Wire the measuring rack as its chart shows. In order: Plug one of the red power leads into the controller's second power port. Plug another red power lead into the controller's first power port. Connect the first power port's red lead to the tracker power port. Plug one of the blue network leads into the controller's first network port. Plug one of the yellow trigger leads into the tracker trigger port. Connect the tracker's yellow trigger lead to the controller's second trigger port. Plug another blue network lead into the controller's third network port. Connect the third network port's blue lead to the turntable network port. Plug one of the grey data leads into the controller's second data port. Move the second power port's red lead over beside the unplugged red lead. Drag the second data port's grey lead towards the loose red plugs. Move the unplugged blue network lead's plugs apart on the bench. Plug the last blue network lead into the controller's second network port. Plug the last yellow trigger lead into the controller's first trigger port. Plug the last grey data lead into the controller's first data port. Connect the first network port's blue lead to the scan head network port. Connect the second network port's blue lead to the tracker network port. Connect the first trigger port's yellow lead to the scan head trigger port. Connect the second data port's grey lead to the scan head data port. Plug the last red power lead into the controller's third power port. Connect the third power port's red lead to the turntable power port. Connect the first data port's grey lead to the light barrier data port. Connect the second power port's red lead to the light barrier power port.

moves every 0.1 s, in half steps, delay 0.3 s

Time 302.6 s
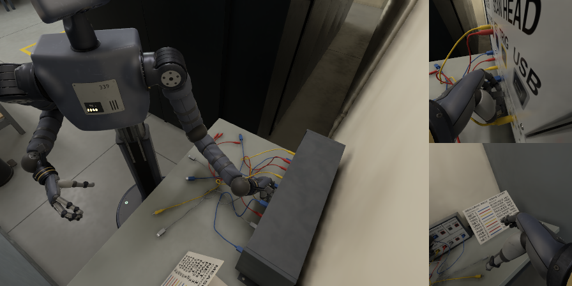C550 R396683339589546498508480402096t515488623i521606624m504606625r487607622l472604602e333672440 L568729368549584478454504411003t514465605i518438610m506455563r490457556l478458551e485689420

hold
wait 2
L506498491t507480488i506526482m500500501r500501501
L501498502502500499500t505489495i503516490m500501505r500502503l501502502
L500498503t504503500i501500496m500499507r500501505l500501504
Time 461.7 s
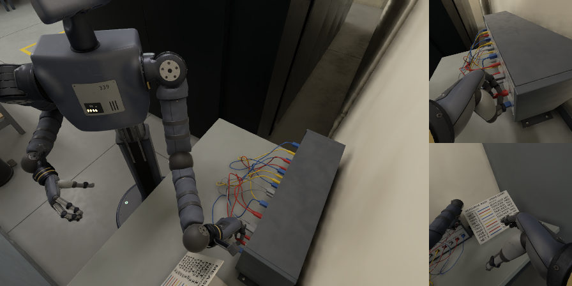C550 R396683338589546498508480402096t515488623i521606624m504606625r487607622l472604602e333672440 L527702311541588478451501413000t516465606i518445609m506455563r490457555l478458550e473679374

L514498485
L515498484
L517498482
L518498481
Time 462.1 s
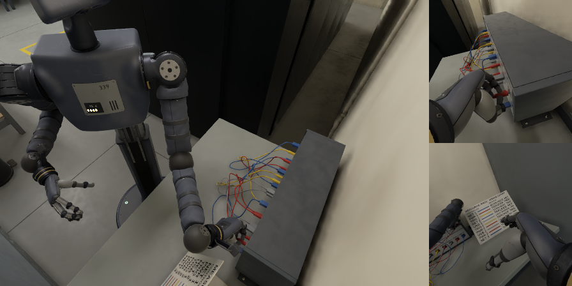C550 R396683339589546498508480402096t515488623i521606624m504606625r487607622l472604602e333672440 L528702311541589478451501413000t515464606i518444609m506455563r490457555l478458550e474678373

L517498482
hold
hold
hold
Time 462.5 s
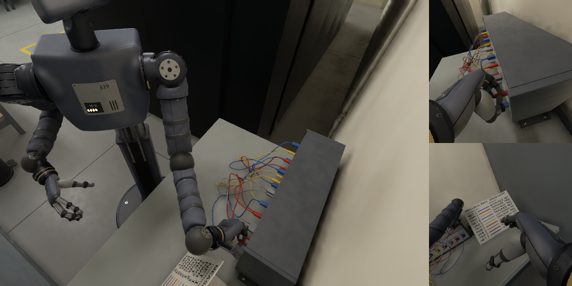C550 R396683339589546498508480402096t515488623i521606624m504606625r487607622l472604602e333672440 L529702310541589479452501412000t514464606i518444610m506455563r490457555l478458550e474677372

L512496486i506524481
L504498495500500500500t503488494i503513492
L495498506t500501500i500501500
L493498508t500502500i500498500
L494500505t500503499i500497500
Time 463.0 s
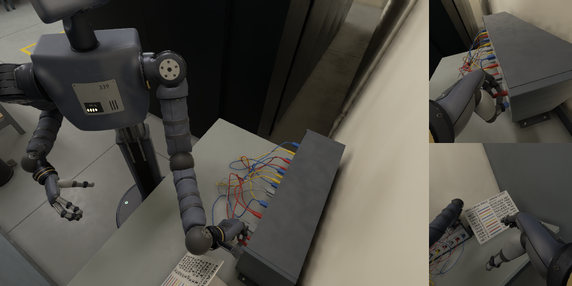C550 R396683339589546498508480402096t515488623i521606624m504606625r487607622l472604602e333672440 L529702310541589478452501412000t514464606i518444610m506455563r490457555l478458550e474677372

Lt499503499i499496499
Lt500508501i499490498m500501503r500502502l501501502
Lt501505501i499492499m500501506r500501503l501502505
Lt503503500i500495499r500502507l501501504
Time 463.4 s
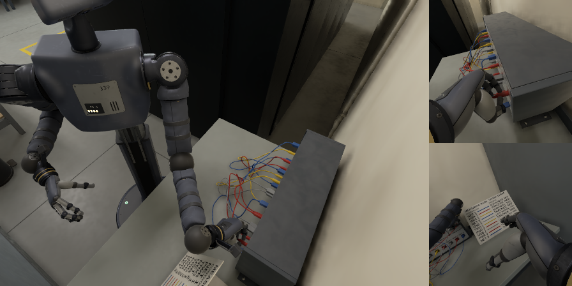C550 R396683338589546498508480402096t515488623i521606624m504606625r487607622l472604602e333672440 L528702311541589478452501412003t515467606i518442610m506455563r490457555l478458550e474678373

Lm500500506r500501504l501502504
Lt502499500i500501499m500500506r500503504l501501505
Lr500502503
L500500500r500501503
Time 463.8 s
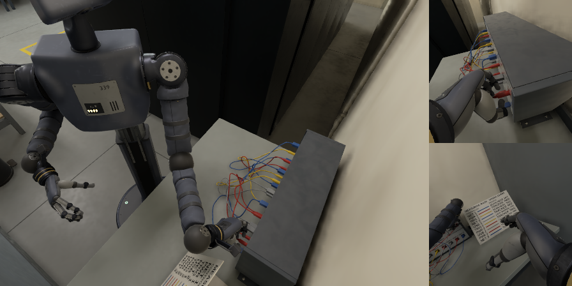C550 R396683338589546498508480402096t515488623i521606624m504606625r487607622l472604602e333672440 L528702311541589478452501412013t515472607i517433608m506456568r490458559l478460554e473678373

Lm500500501
Lr500499501l500500501
L494486505r500499501
L478460514500502500500r500499501e484504505
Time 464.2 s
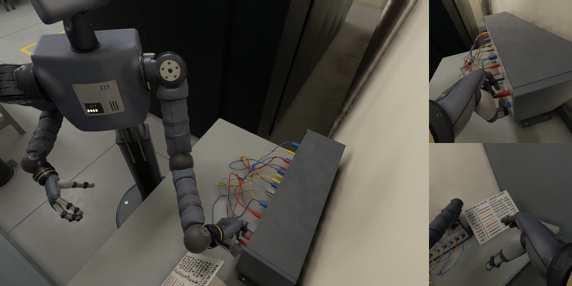C550 R396683338589546498508480402096t515488623i521606624m504606625r487607622l472604602e333672440 L528702311541589479452501412011t517472607i517434608m506456573r490461564l479461559e473678373

L455448526498514497500t499509500i499492500e463518528
L430452543494532492500t498512502i498489500r500500501e463540570
L416466555492546489500i499491500e482550606
L414478559490552490500t499505500e498544621
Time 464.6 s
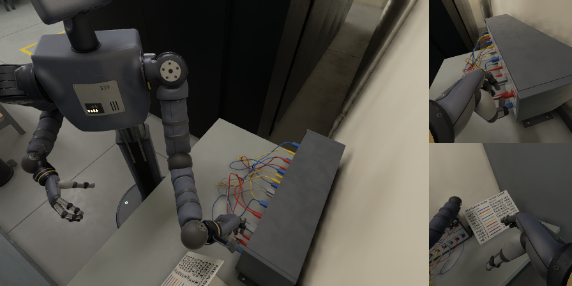C550 R396683338589546498508480402096t515488623i521606624m504606625r487607622l472604602e333672440 L525696313541589477450501413011t517472607i517434608m507456574r490460565l479461560e472679374

L416492555491556494500i500499500e501534624
L419506553494556495500e500524627
L421512551494554495500t500500499e511514629
L421516549492554496500e533502625
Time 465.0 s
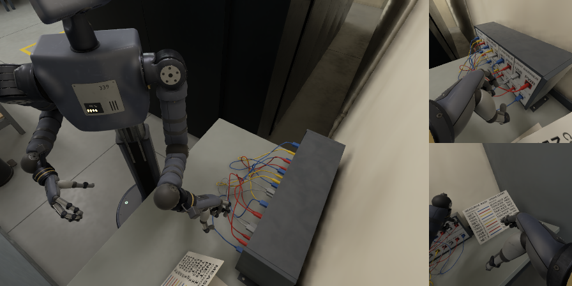C550 R396683338589546498508480402096t515488623i521606624m504606625r487607622l472604602e333672440 L507689323535584458424500435028t516483608i516424608m506456574r490460566l479461560e467688393

L432516543493548498500e539494608
L450514533496536501500
L470508520497524502500
L484504509498512501500
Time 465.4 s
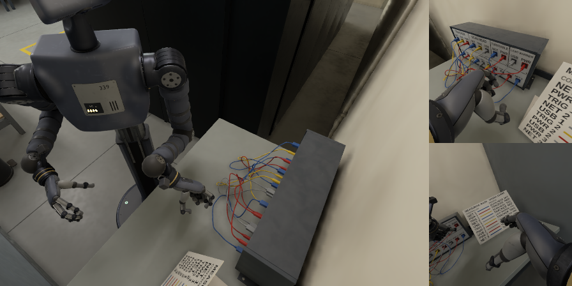C550 R396683338589546498508480402096t515488623i521606624m504606625r487607622l472604602e333672440 L489692334518580443404501471028t516483607i516424608m506456574r490460566l479461560e470691421

L492502503500506500500
hold
hold
hold
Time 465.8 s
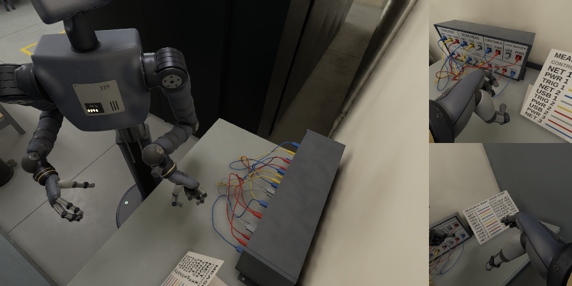C550 R396683338589546498508480402096t515488623i521606624m504606625r487607622l472604602e333672440 L483693337508579439401500486028t516483607i516424608m506456574r490460566l479461560e474689433

hold
hold
hold
hold
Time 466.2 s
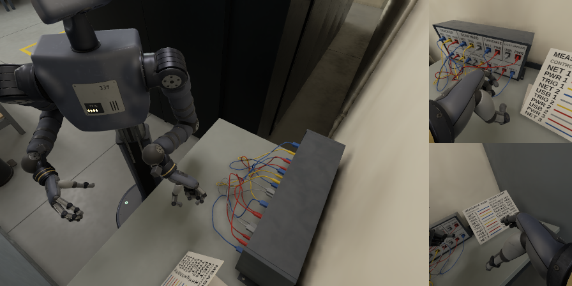C550 R396683338589546498508480402096t515488623i521606624m504606625r487607622l472604602e333672440 L483693338508579439401500487028t516483607i516424608m506456574r490460566l479461560e475689434

hold
hold
hold
hold
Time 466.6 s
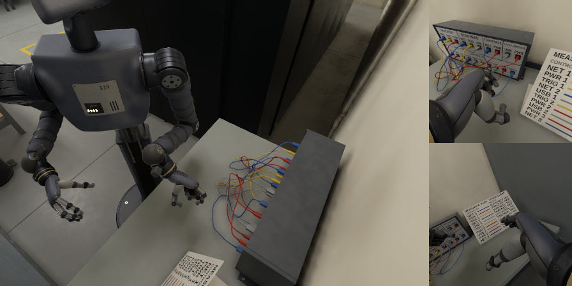C550 R396683338589546498508480402096t515488623i521606624m504606625r487607622l472604602e333672440 L483693338508579439401500487028t516483607i516424608m506456574r490460566l479461560e475689434

hold
hold
hold
hold
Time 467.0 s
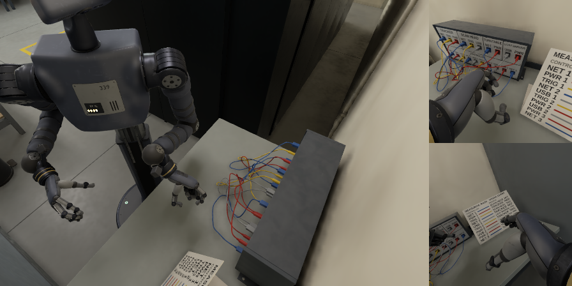C550 R396683338589546498508480402096t515488623i521606624m504606625r487607622l472604602e333672440 L483693338508579439401500487028t516483607i516424608m506456574r490460566l479461560e475689434

done
